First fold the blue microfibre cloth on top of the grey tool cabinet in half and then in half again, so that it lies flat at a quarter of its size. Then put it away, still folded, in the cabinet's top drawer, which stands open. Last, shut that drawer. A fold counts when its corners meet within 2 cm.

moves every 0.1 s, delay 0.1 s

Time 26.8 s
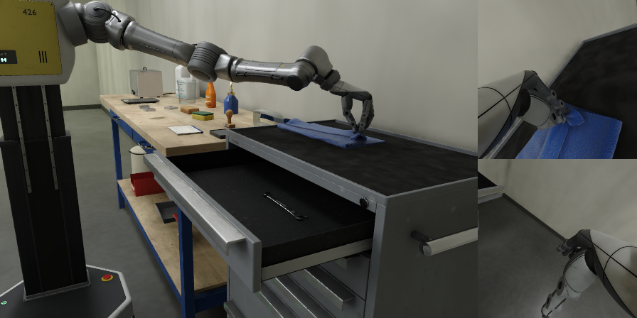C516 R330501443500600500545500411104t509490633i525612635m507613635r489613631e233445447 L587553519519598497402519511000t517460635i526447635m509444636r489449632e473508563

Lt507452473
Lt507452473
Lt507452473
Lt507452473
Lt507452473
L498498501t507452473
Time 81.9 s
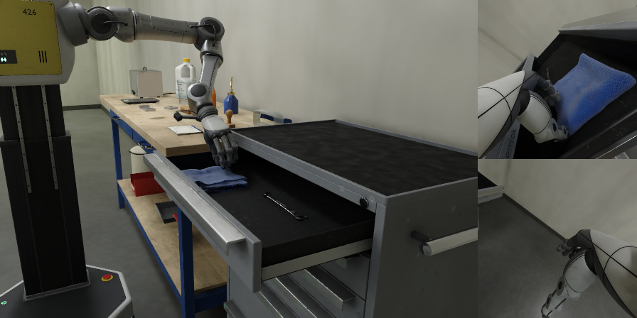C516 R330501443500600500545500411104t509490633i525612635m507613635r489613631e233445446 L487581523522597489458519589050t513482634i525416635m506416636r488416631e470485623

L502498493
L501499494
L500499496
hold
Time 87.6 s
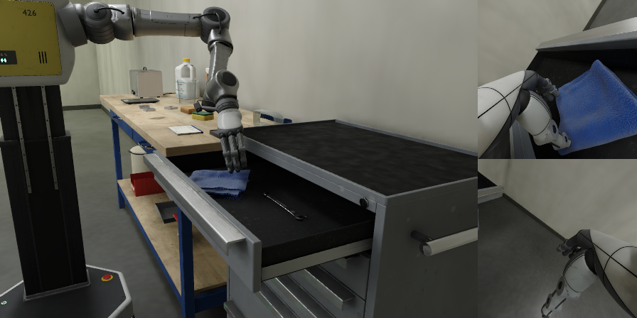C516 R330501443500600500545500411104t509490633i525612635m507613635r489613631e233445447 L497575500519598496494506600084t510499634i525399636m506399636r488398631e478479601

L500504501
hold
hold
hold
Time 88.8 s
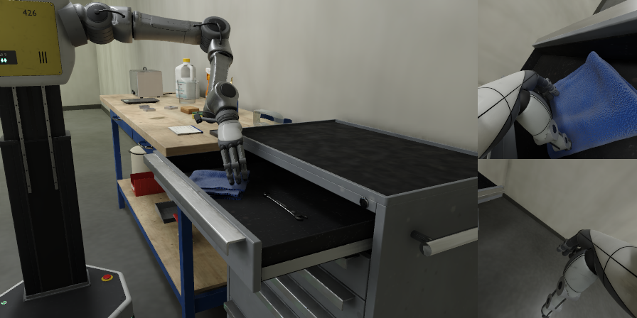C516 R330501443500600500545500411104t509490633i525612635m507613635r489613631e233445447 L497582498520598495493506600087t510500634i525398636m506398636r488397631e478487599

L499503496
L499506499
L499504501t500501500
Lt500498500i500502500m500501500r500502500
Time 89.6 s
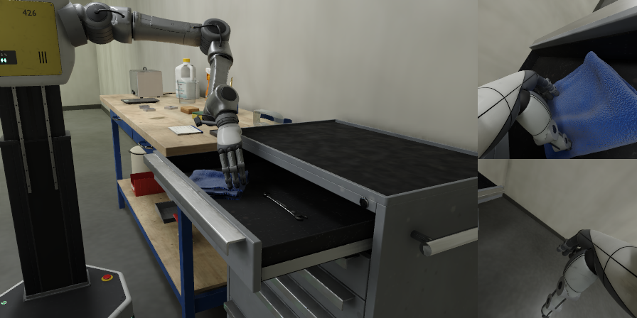C516 R330501443500600500545500411104t509490633i525612635m507613635r489613631e233445447 L496584496520598494497506600090t510502634i525396636m506396635r488396631e478488597

L497500498500504500500t499505500i500495500m500496500r500495500
L497500499500504500500t499505499i500495500m500496500
L497499499t499505499i501494499
Lm500498500
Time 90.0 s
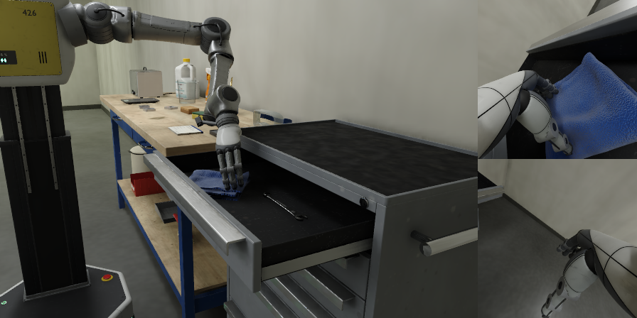C516 R330501443500600500545500411104t509490633i525612635m507613635r489613631e233445447 L495584495520598494502506600099t509506634i525390636m506392635r488391631e478487596

hold
hold
L499494501i500501500
L499488501
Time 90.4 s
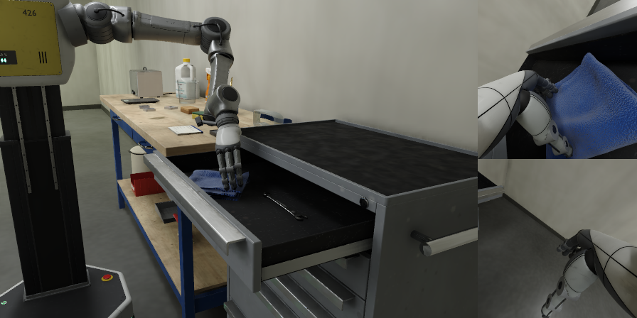C516 R330501443500600500545500411104t509490633i525612635m507613635r489613631e233445447 L495584495520598494502506600102t509508633i525389635m506391635r488391631e478487596

L499486501t500500501i500502501
L499487502t501496501i500503501m500501500r500502500
L501491507t501492501i500507501m500505500r500505500
L504493512t502489500i500510500m500508500r500508500
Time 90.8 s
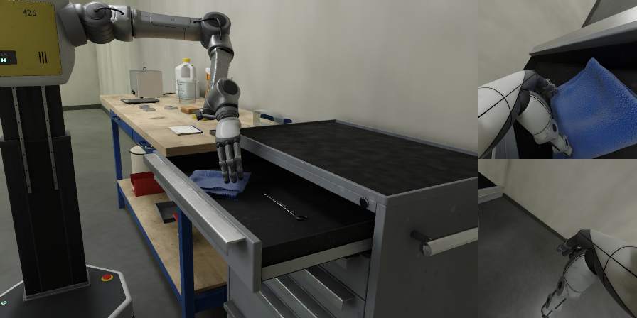C516 R330501443500600500545500411104t509490633i525612635m507613635r489613631e233445447 L495579496520598494502506600099t509507634i525392636m506391635r488392631e478483597

L506496514500499500500t502490500i500510500m500511500r500505500
L505498514t500490501i499504500m500503500r500505500
L503500509t500499500i500499500r500501500
L500501504t500499500i500501500m500501500r500504500
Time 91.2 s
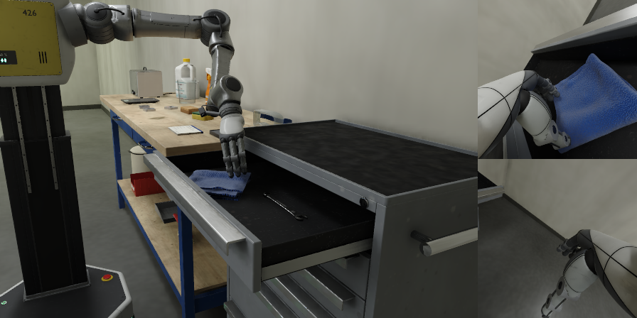C516 R330501443500600500545500411104t509490633i525612635m507613635r489613631e233445447 L498578501520598494501506600077t511494634i525402636m506400635r488399631e478481601

Lt500489500i500506500m500505500
Lt502471497i499516500m500510499
Lt500502500i500499500m500501500
Li500496499m500499500r500501500
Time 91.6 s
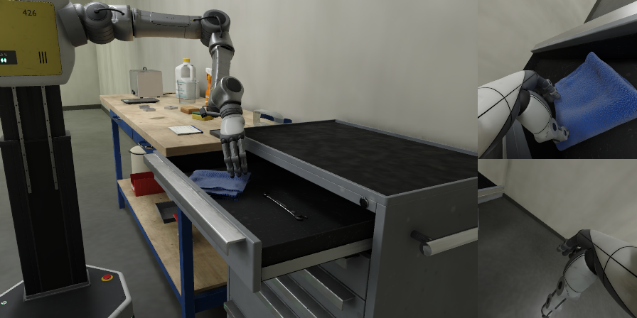C516 R330501443500600500545500411104t509490633i525612635m507613635r489613631e233445447 L498578502520598494501506600053t514478634i524411636m506406635r488402631e477481601

Lm500496500
L499499500
L499500500499500500500
L497505500498500500500
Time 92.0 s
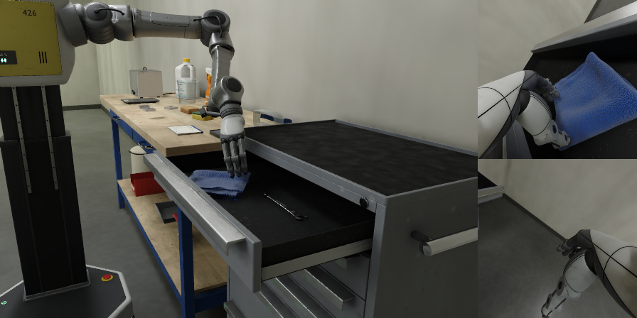C516 R330501443500600500545500411104t509490633i525612635m507613635r489613631e233445447 L498578501520598494501506600075t511495634i525404635m506403635r488403631e478481601

L496510501497500499500
L498509501
L499505500
L498501495
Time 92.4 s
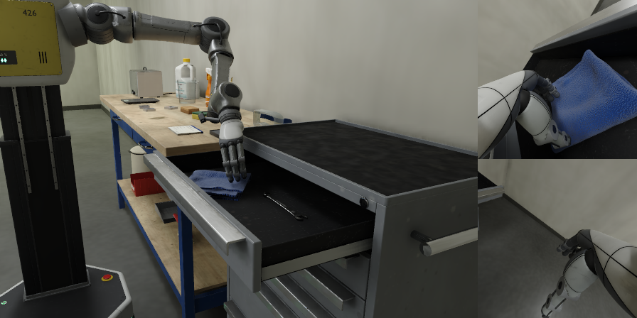C516 R330501443500600500545500411104t509490633i525612635m507613635r489613631e233445447 L497582501520598491501509600076t511495634i525404635m506403635r488403631e477487603

L497499490
L496498488
L496499489
L498504494
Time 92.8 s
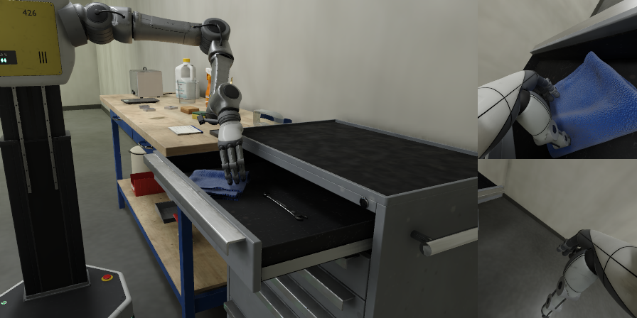C516 R330501443500600500545500411104t509490633i525612635m507613635r489613631e233445447 L497582497520598491501509600076t511495634i525404635m506403635r488403631e477488600

L499507498
L499505501
L498502501500500500500t500502499i500498500m500498500r500498500
L498500500501501500500i500497500
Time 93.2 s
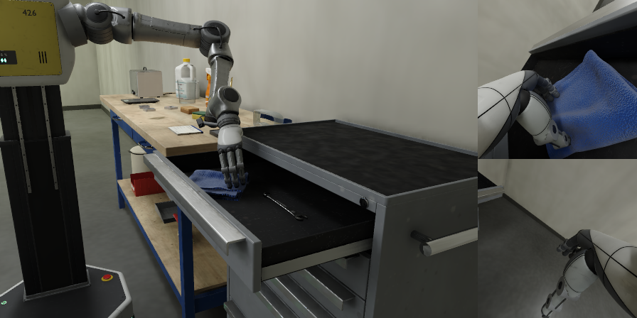C516 R330501443500600500545500411104t509490633i525612635m507613635r489613631e233445447 L497584496520597491501509600076t511495634i524403635m506403635r488403631e477490599

L497500499501503500500
L497500499500505500500t499504500i501496500m500498500r500497500
L497500499500504500500
L498500500500502500500i501497500
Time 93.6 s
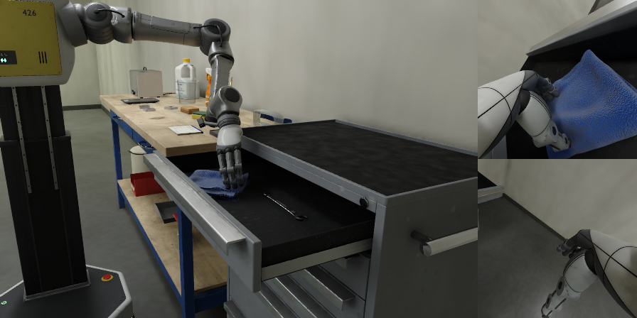C516 R330501443500600500545500411104t509490633i525612635m507613635r489613631e233445447 L496584495520598491506508599082t511498633i525400635m506400635r488400631e478489597

hold
hold
hold
L498500503499497500500
L497500506499494500500i500499500
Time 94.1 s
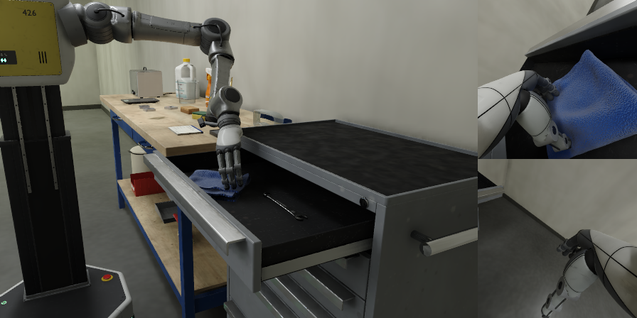C516 R330501443500600500545500411104t509490633i525612635m507613635r489613631e233445447 L496584495520598491507508599084t511499634i525399635m506400635r488399631e478488596

L497500509500490500500e498505507
L497500510500488500500i500500501
L496500511500486500500
L495500512500485500500
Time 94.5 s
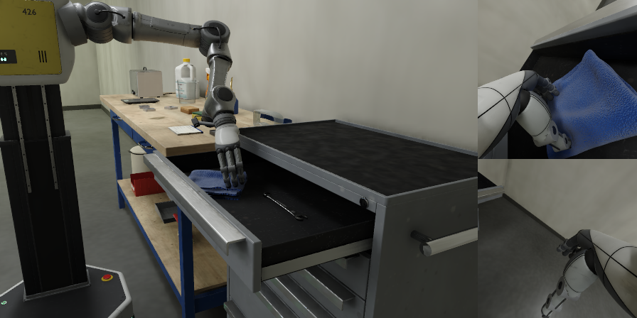C516 R330501443500600500545500411104t509490633i525612635m507613635r489613631e233445447 L495584499521598494492508599084t510499634i525398636m506399635r488399631e477490600

L496500513500485500500i500501500
L496500513500485500500
L495500512500485500500i500502500
L494500512500485500500
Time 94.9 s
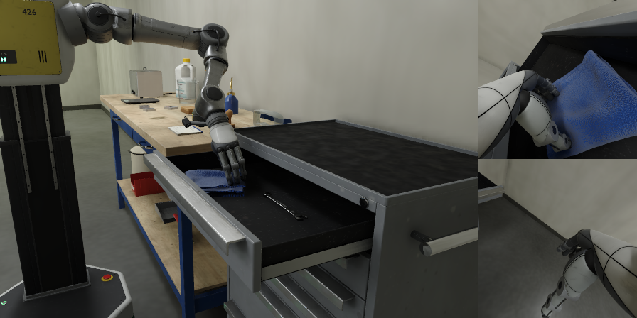C516 R330501443500600500545500411104t509490633i525612635m507613635r489613631e233445446 L493584504521598499470508595084t510499634i525398636m506399635r488399631e476492605

L494500511500486500500t500500501
L495500510500487499500
L496501508500490499500
L496500507500492500500t500496500m500502500r500503500
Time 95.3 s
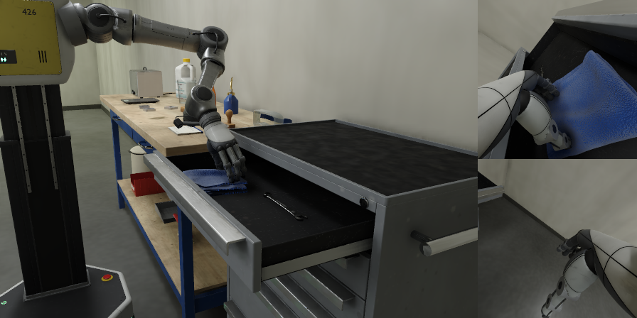C516 R330501443500600500545500411104t509490633i525612635m507613635r489613631e233445446 L491584508521598503452508588083t510499635i525399636m506399635r488399631e475494607

L498500505500495500500t500486500i499507500m500505500r500505500
L499499502t501474499i499513501m500508500
L499491501t501473498i499515501m500509500r500503500
L499480501t500485498i500511500m500508500r500505500
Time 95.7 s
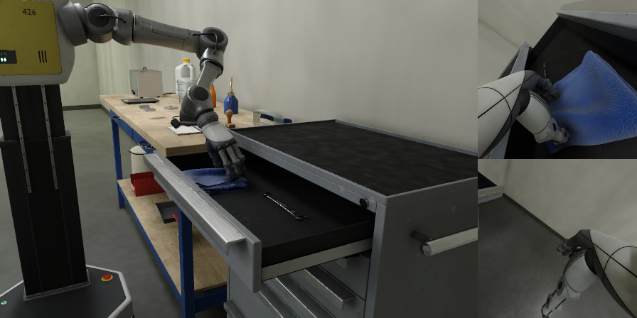C516 R330501443500600500545500411104t509490633i525612635m507613635r489613631e233445446 L490584509521598504448508585060t513482635i524407636m506405635r488403631e474495607

L500468500t499494498i500509498m500510500r500508500
L499464500t498513501i501500499m500504501r500508500
L499475501t497516501i501494500m500498501r500502500
Lt497518501i501490500m500492500r500496500
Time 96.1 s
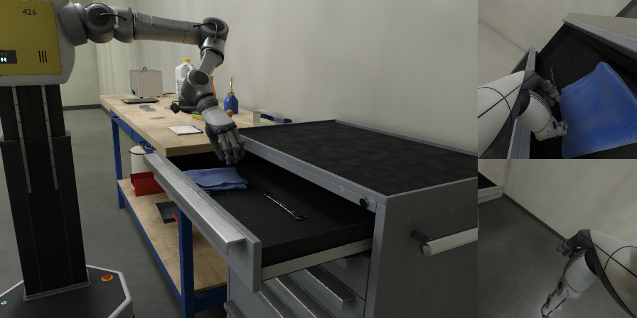C516 R330501443500600500545500411104t509490633i525612635m507613635r489613631e233445446 L491572509521598504448508585046t514478634i525416635m506414635r488411631e475487609

Lt498514500i500489500m500490500r500491500
L499499500t498512500i500489500m500489500r500489500
Lm500492500
hold
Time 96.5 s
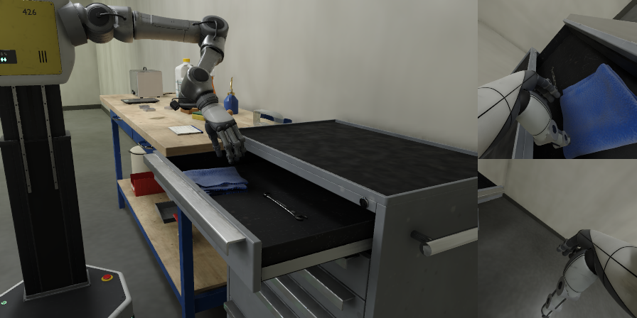C516 R330501443500600500545500411104t509490633i525612635m507613635r489613631e233445446 L491571509521598504448508585078t511496634i525402636m506402636r488401631e475485609

L498496500499500500500t500499500i500501500m500502500r500502500
L494483499495499503500t501495500i500505500m500505500r500505500e500489502
L488469496490498505500t501491500i500508500m500507500r500506500e499480508
L480461489486496506500t502491500i500510500m500508500r500508500e498482507
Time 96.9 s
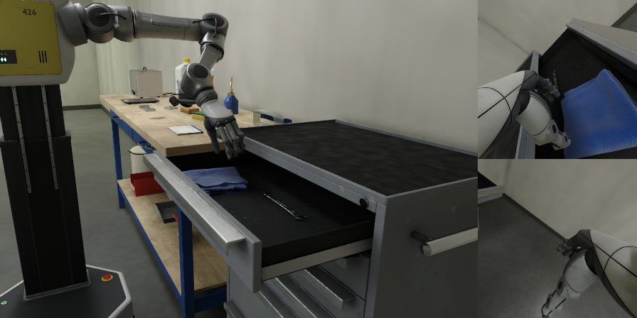C516 R330501443500600500545500411104t509490633i525612635m507613635r489613631e233445446 L489566508519598499446511584076t511495634i525403636m506403636r488403631e475483610

L473462480485494506500t502491500i500510500m500509500r500509500
L469476466489490502500t501491500i500510500m500511500r500511500
L465493454494488499500t501491500i500510500m500511500r500511500
L463501448497487497500t501492500i500505500m500505500r500505500
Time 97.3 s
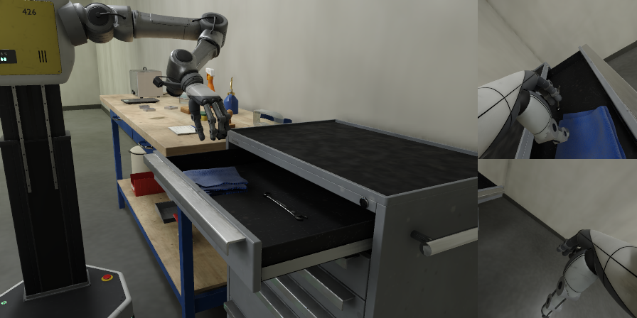C516 R330500443500600500545500411104t509490633i525612635m507613635r489613631e233445446 L478554496515597483437523574053t513484634i525416636m506415636r488414631e475482609

L463503447498486496500t500498500i500504500m500505500r500505500e495565427
L462504448498486496500t501497500e487557421
L461503449498487495500t500494499i499506499m500504499e479549419
L460503449498487495500t500499500i500501500m500501500e471543419
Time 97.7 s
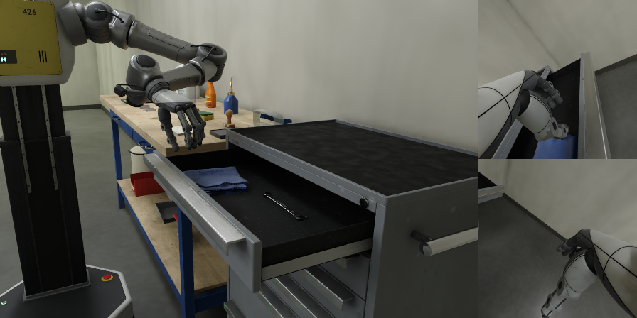C516 R331501443500600500545500411104t509490633i525612635m507613635r489613631e234445446 L464556474523596483424528559042t514479634i525421636m506421636r488420631e475509581

L461503448497487496500t500499500e465534420
L462503448497487496500m500499500e459526423
L463505449498487496500i500499500e455519428
L468514454498488496500e453516438
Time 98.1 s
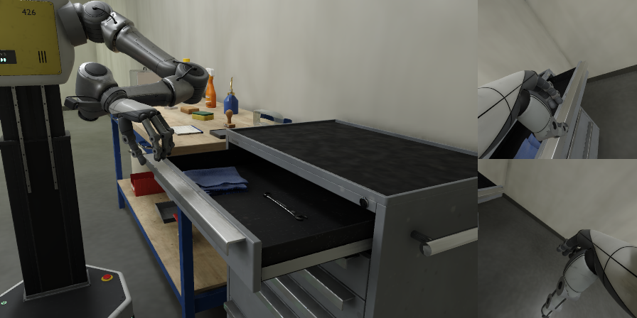C516 R330501443500600500545500411104t509490633i525612635m507613635r489613631e233445447 L449557451531594485416535542039t514477634i525422636m506422635r488421631e462523548

L475525462498489496500e456515454
L489536480498494498500e470515478
L502541497e487515500
L508538506e495513508
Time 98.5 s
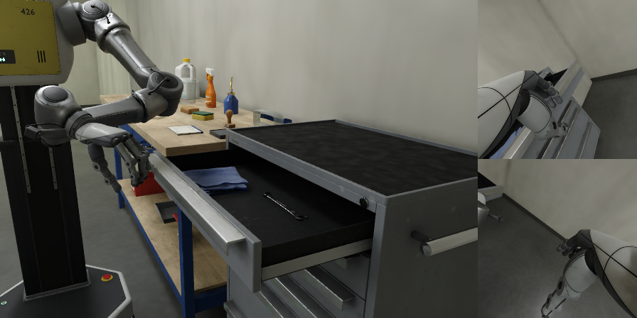C516 R330501442500600500545500411104t509490633i525612635m507613635r489613631e233445447 L442569437537592488413539530039t514477634i525421636m506421635r488421631e445530529

L508529506e497510506
L504517504500500500500
hold
hold
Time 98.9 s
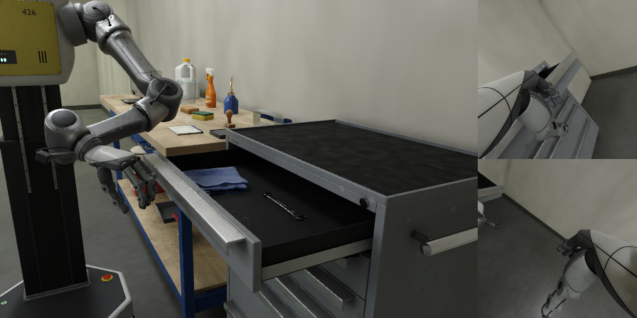C516 R330501443500600500545500411104t509490633i525612635m507613635r489613631e233445447 L444579439537592488413539530039t514477634i525421636m506421635r488421631e444534531

L500499501
L502499502
L508499505
L516500509
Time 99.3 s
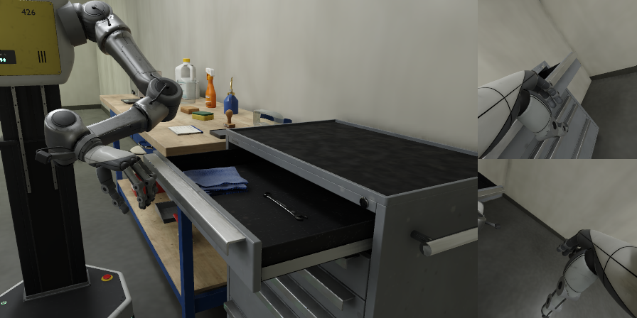C516 R330501443500600500545500411104t509490633i525612635m507613635r489613631e233445447 L445579439537592488413539530039t514477634i525421636m506421635r488421631e444534532

L524500513
L530500516e519493518
L535499518e522490521
L540500520e522491524
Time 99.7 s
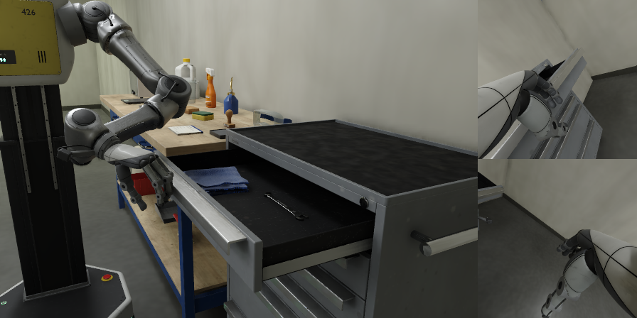C516 R330501443500600500545500411104t509490633i525612635m507613635r489613631e233445447 L454579444537592487413539531039t514477634i525421636m506421635r490425631e450533538

L543500522r499494501e521491526
L542500522r499494501e520490526
L542500521499500500500r498494501e518490525
L541500521e517490524
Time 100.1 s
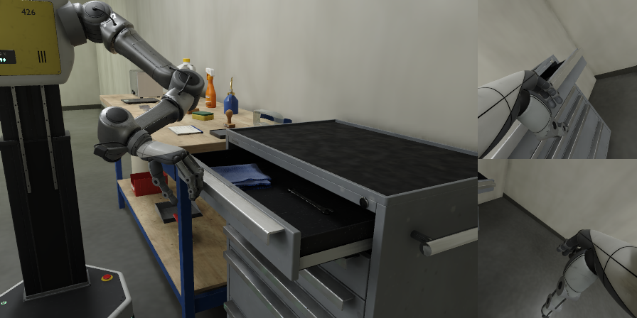C516 R330501443500600500545500411104t509490633i525612635m507613635r489613631e233445447 L473580454537592487413539531039t514477634i525421636m506421635r489423631e460528551

L540500521r498494500e515489523
L540499520r499494500e514488522
L540499520e513488521
L540499520e511489520
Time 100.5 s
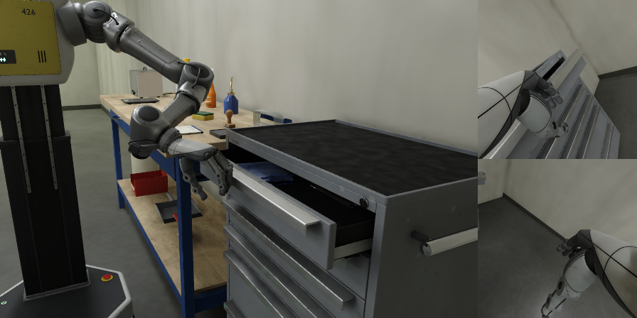C516 R330501443500600500545500411104t509490633i525612635m507613635r489613631e233445447 L487580461537592487413539531039t514477634i525421636m506421635r489422631e465524559

L535499518e509490517
L530499515
L523499512
L517499509r499496501
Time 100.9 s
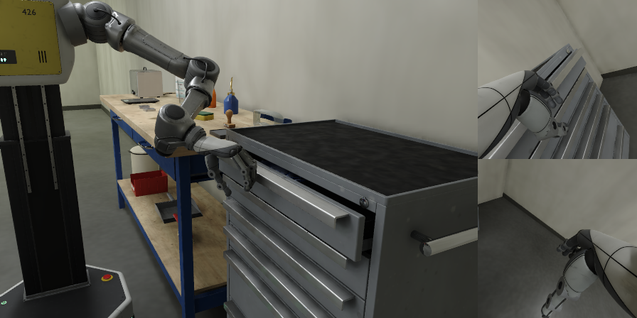C516 R330501443500600500545500411104t509490633i525612635m507613635r489613631e233445447 L502580468537592487413539530039t514477634i525421636m506421635r488420631e469519568

L510499506
hold
Lr500498500
Lr500499500
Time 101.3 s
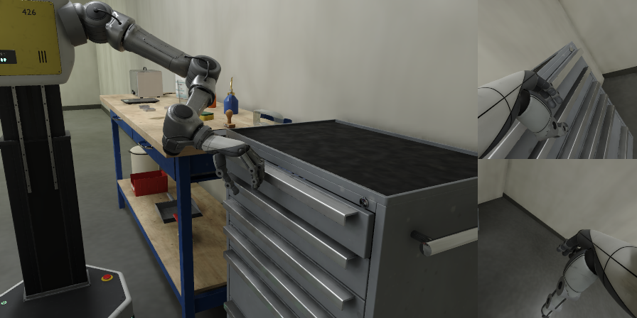C516 R330501443500600500545500411104t509490633i525612635m507613635r489613631e233445447 L504580469537592487413539530039t514477634i525421636m506421635r488418632e470519569

hold
L501499501r501500500
L503499503r500501500
L505499504r500501500
L506499504
L505499504
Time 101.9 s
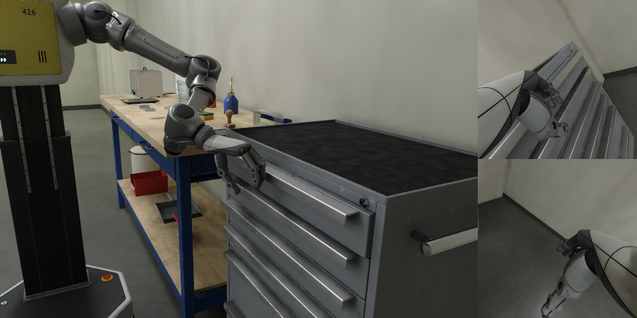C516 R330501443500600500545500411104t509490633i525612635m507613635r489613631e233445447 L505580470537592487413539530039t514477634i525421636m506421635r489420632e470518570

L504499503r500501500
L504499503
L505499503
L505499504
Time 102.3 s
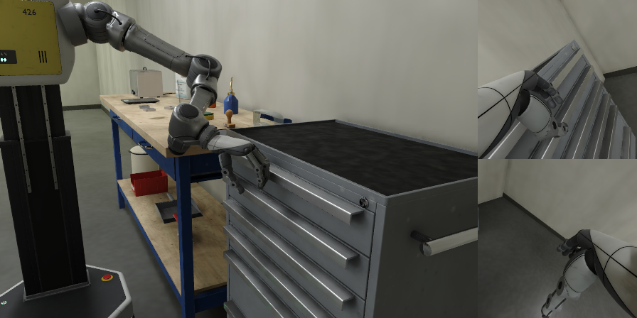C516 R330501443500600500545500411104t509490633i525612635m507613635r489613631e233445447 L508580471537592487413539530039t514477634i525421636m506421635r489421632e470518571

L506499504
L507499505r499497500
L509500505
L510500506r498493501e502495500
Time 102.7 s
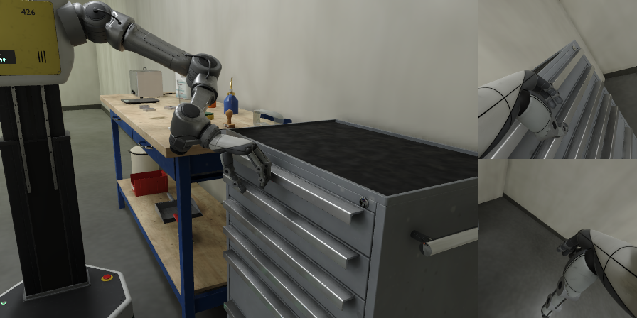C516 R330501443500600500545500411104t509490633i525612635m507613635r489613631e233445447 L509580471537592487413540531039t514477634i525421636m506421635r490426631e471517572

L501500501500500500500r498490501e499501498
L500500501r498488502
L502500503499499501500r497488501
L503499503499499501500r497490501
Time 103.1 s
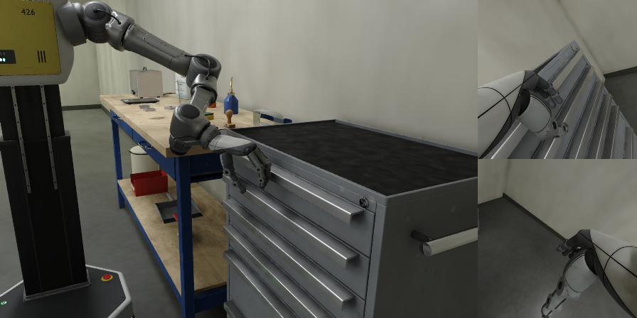C516 R330501443500600500545500411104t509490633i525612635m507613635r489613631e233445446 L509580471538592487414540531039t514477634i525421636m506421635r489424631e470518572

Lr497489501
Lr497489501
R501499502
L498496501t499504500i500496500m500497500r497485501
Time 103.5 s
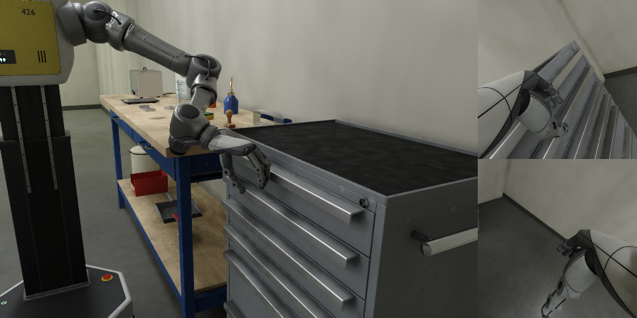C516 R330501443500600500545500411104t509490633i525612635m507613635r489613631e233445447 L508580471538592487414540531039t514477634i525421636m506421635r489423631e470518572

L490492496t499505500i500495500m500495500r497483501
L478487490t499505500r497485500
L468484485r499494500
L465484484500500501500r502506500e496502481
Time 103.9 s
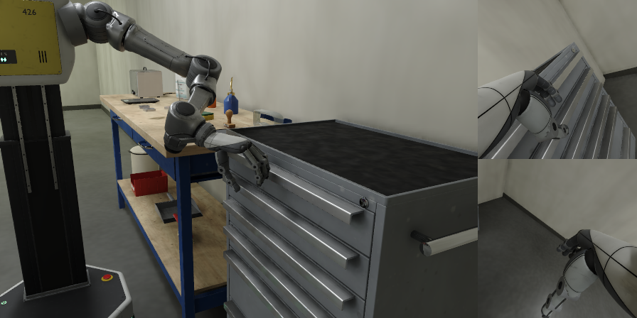C516 R331501443500600500545500411104t509490633i525612635m507613635r489613631e233445446 L504577469537592487413540530048t513481634i525417636m506417635r486407632e470519570

L469485486r503510500
L480490491
L492496497
hold
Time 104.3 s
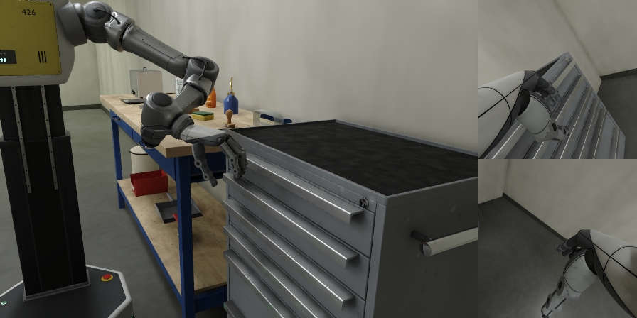C516 R330501443500600500545500411104t509490633i525612635m507613635r489613631e233445447 L492572463537592487413539530050t513482634i525417636m506416635r488414632e468520564

L500499501
hold
hold
hold
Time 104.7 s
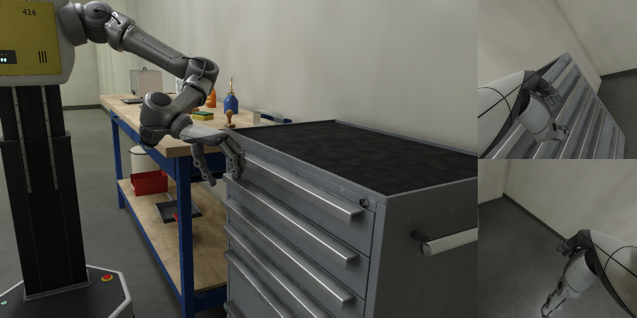C516 R330501443500600500545500411104t509490633i525612635m507613635r489613631e233445447 L492572463537592487413539530050t513482634i525417636m506416635r489415632e468520564

hold
hold
hold
hold
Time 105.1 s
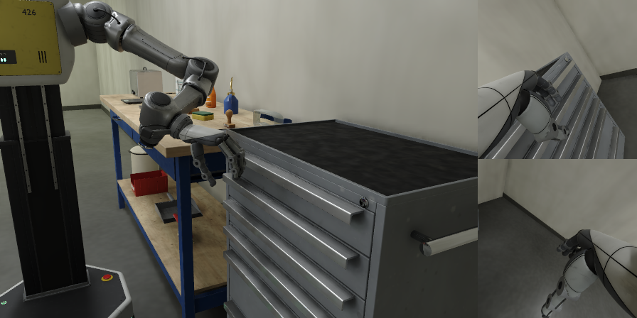C516 R330501443500600500545500411104t509490633i525612635m507613635r489613631e233445447 L492572463537592487413539530050t513482634i525417636m506416635r489415632e468520564

hold
hold
hold
